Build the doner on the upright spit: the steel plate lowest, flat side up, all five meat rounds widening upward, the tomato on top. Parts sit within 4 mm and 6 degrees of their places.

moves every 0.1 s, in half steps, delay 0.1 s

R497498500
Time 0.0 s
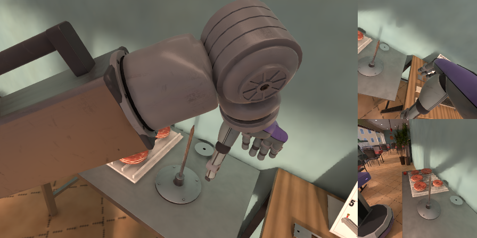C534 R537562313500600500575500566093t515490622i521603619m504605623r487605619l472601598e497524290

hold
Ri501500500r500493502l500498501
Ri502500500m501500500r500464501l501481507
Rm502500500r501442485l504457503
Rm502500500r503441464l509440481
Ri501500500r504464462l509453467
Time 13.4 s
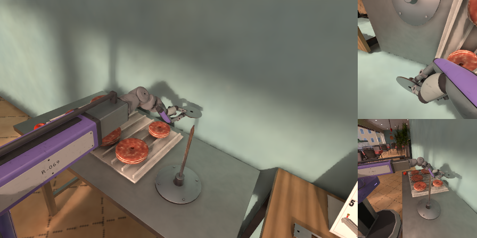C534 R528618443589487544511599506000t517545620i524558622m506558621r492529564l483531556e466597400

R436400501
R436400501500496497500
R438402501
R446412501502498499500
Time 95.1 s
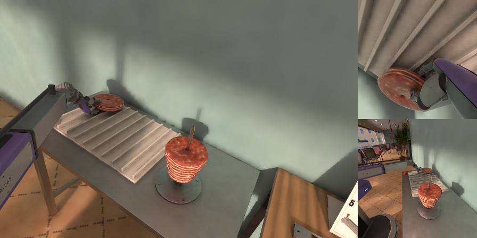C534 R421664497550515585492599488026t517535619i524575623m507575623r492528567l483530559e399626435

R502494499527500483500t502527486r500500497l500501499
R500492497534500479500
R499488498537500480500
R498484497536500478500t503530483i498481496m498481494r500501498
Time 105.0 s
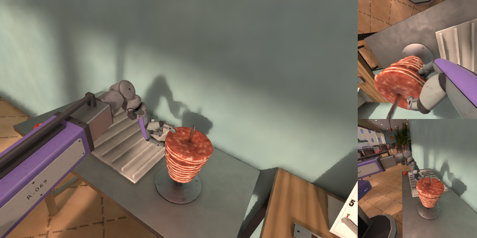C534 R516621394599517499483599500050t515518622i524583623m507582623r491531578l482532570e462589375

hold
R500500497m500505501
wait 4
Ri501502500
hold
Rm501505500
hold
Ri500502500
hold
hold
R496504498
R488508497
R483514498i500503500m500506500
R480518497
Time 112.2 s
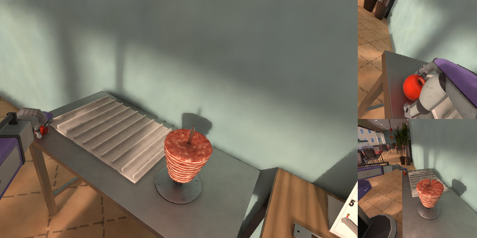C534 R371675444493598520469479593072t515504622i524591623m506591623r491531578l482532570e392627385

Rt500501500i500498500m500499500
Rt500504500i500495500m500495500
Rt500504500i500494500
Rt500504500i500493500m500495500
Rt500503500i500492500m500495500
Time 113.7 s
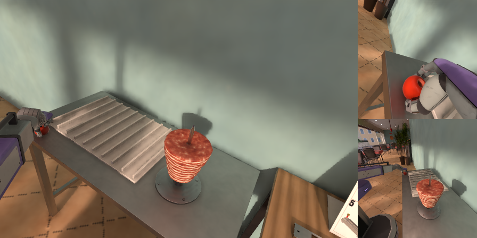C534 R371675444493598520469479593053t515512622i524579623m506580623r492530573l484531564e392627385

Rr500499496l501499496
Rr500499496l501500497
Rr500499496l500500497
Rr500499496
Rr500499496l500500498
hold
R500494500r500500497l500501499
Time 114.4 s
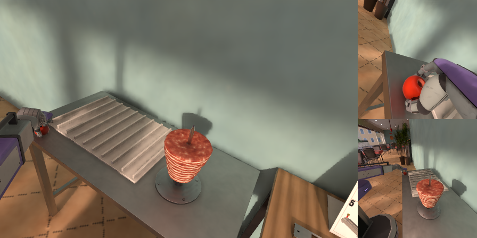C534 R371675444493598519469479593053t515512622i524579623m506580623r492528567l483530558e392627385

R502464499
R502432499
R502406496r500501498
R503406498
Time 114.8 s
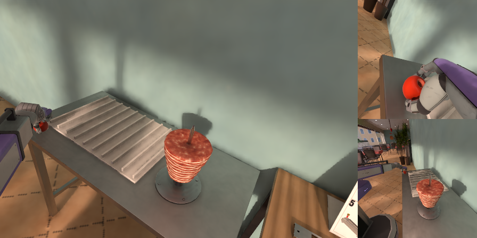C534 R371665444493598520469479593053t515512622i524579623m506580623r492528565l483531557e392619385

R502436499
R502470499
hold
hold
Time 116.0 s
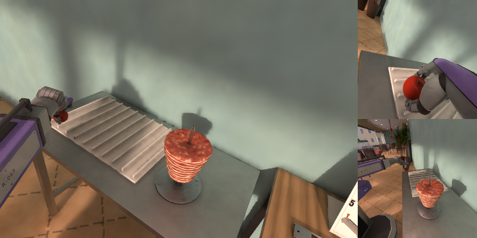C534 R404644436494598519476480595052t515512622i524579623m506580623r492529565l483531557e418602376

R613446471499506498500
R612446469499508498500
R611446468499508498500
R612444466499508498500
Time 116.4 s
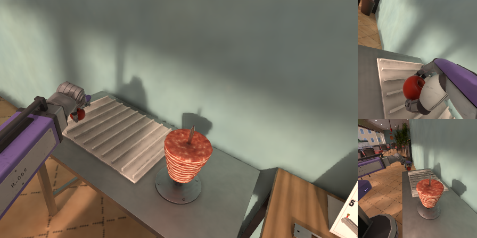C534 R425634431495598519480480596052t515512622i524579623m506580623r492529565l483531557e433594371

R613446461500506500500
R612446459500506500500
R611446462500508500500
R609446466497508500500
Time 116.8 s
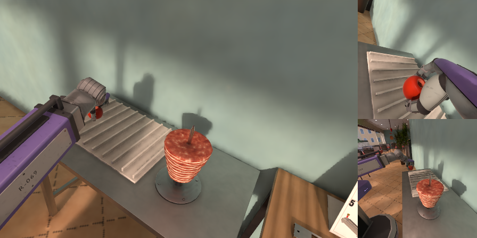C534 R445624424496598520484480597052t515512622i524579623m506580623r492529565l483531557e448586364

R609446466497508500500
R608448464497506500500
R609448462499508498500
R609448462499508498500
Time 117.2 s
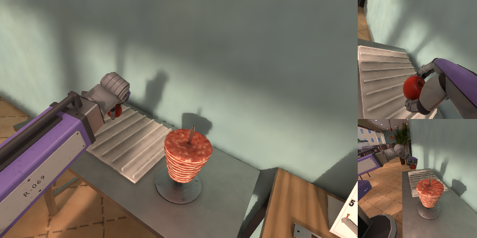C534 R465615418496598519488481597052t515512622i524579623m506580623r492529565l483531557e463578360

R610450460499508498500
R610452460499508498500
R611456458500508500500
R611456458500508500500
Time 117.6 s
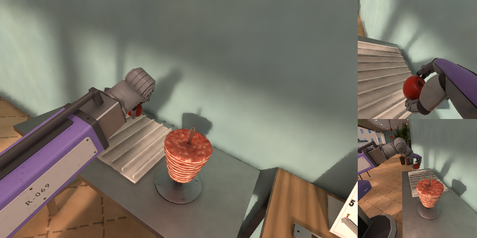C534 R486606411498598519493481598052t515512622i524579623m506580623r492529565l483531557e479570355

R612460456497506500500
R615462457497506500500
R614464455499506498500
R614464455500508500500
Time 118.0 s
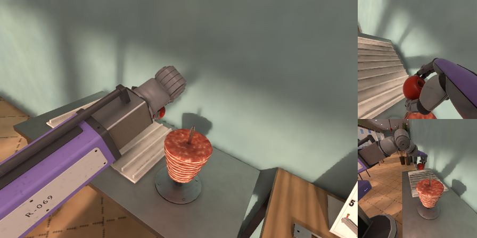C534 R507599403498598518497482598052t515512622i524579623m506580623r492529565l483531557e496564350

R611466455499508498500
R609470459499508498500
R603476461499506498500
R589482466500506500500
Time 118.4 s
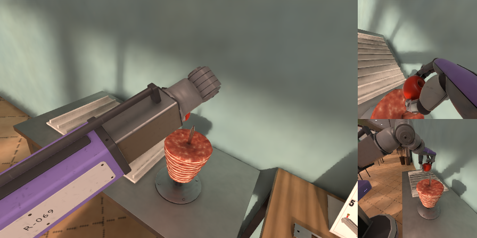C534 R527594396499598518501482598052t515512622i524579623m506580623r492529565l483531557e513559345

R558488477
R526494488
hold
hold
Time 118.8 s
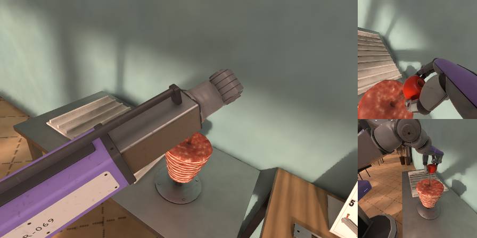C534 R535593393499598518503482598052t515512622i524579623m506580623r492529565l483531557e519558343

hold
hold
hold
R498496497
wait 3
R498508497499500498500
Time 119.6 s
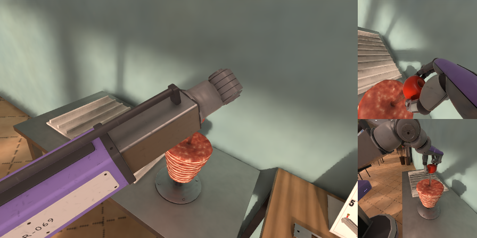C534 R534593393499598518503482598052t515512622i524579623m506580623r492529565l483531557e519557343

R496520495
R498528497
R499528498
R499528498
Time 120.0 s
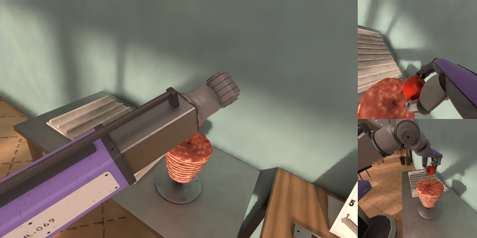C534 R534597393500599517503483599052t515512622i524579623m506580623r492529565l483531557e518561343

R499528498
R499520498
hold
hold
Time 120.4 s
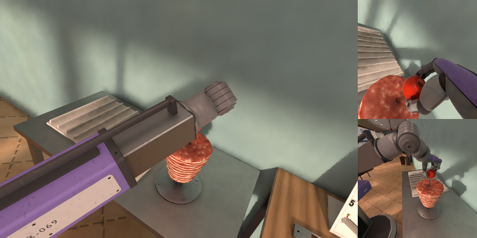C534 R534602393500599517503483599052t515512622i524579623m506579623r492529565l483531557e518565343

hold
R500522497
R499546496
R499562496t501520496m500491499r500500498l501500500
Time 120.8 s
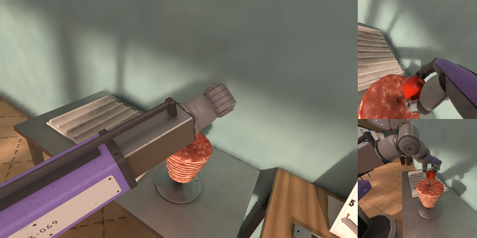C534 R534605393500599517503483599052t515512622i524579623m506579623r492529565l483531557e518568343

R498560497
R499548498
R499536498
R499518498
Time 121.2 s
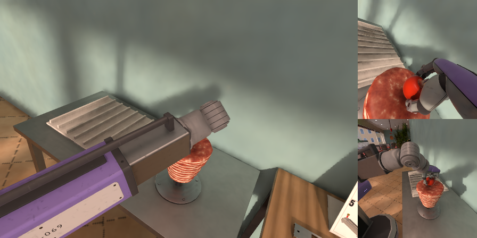C534 R534615393500599517503483598052t515512622i524579623m506580623r492529564l483531556e517577342

hold
R499498498
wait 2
Rt501510499i499495500m500495499r500500499
R500496500t501500500i500501500m500499500r500500501
R500494500t500499500m500501500r499500500
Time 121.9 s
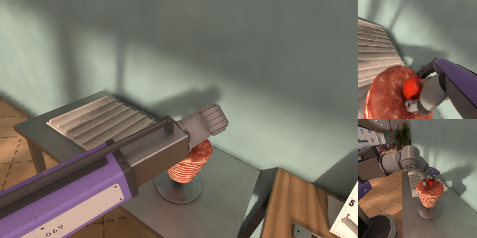C534 R534616393500599517503483598054t515511623i524580623m506580624r493529564l483531556e517578342

R499492498r500500499
R500484497t499500500i500501500m500501500r500500499
R500474497t500499500m500502500
R501454494t500496499i500505500m500506500r500500501l500500501
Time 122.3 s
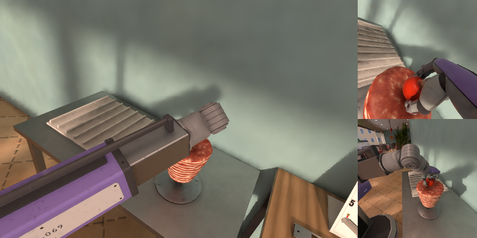C534 R534614393500599517503483599057t515509623i524581623m506582624r493529564l483531557e517576342

R500434490t500493499i500509500m500509500r499501505l500500502
R498420484i500509499m500508499r499501506l499500508
R498416477t500498500l499500506
R499416461i499502500r500500506l499501509
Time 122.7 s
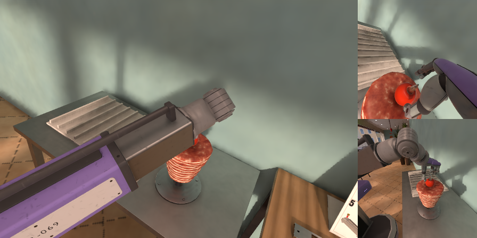C534 R534601391500599517503483599073t515502622i524591623m506591623r492530571l482531562e517564341

R500418443r500500505l500501506
R498432424l500502504
R497448412500500500500r500501502l500501502
R496468414r500501502l500501502
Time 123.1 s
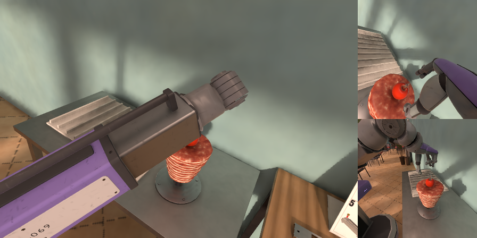C534 R534588378500598517503483598073t515503622i523591622m506592623r492530576l482532568e517554330

R495480426
R495490454r499501501
R497496480l501500502
Rl501500501
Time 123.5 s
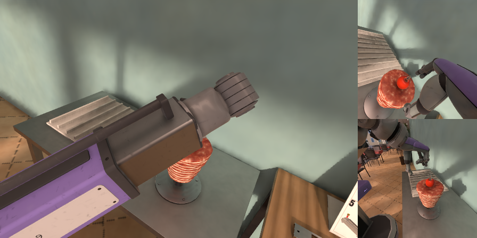C534 R533585369500598517503483598073t515503622i523591622m506591623r491531578l482532570e516552322

hold
hold
hold
hold
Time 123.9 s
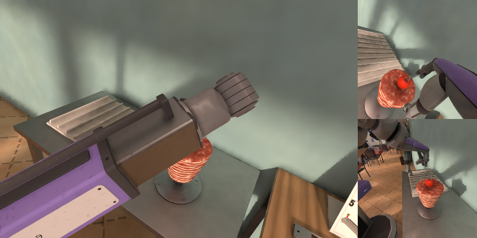C534 R533585369500599517503483598073t515503622i523591622m506592623r491531578l482532570e516552322

hold
hold
R500498497
hold
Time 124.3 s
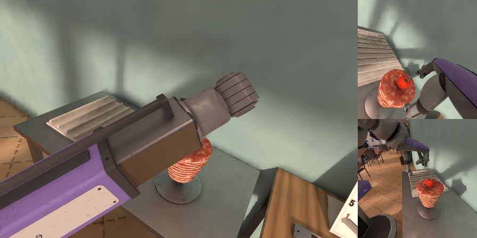C534 R533585369500599517503483599073t515503622i523591622m506592623r491531578l482532570e516552322

hold
hold
hold
hold
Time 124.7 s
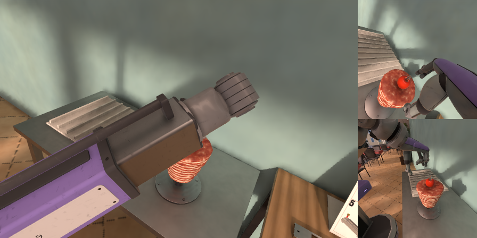C534 R533585369500599517503483598073t515503622i523591622m506591623r491531578l482532570e516552322

done
